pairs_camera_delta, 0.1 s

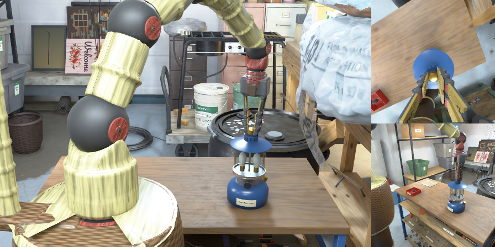R 230 13 1478, -1 94 35, 91 16 -39, 24. Camera 810, 1 -94 -35

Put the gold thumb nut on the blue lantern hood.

position x=-1 y=+2 z=+0 rotation rx=-0.1 ry=+0.1 rz=-0.1 grip=+15
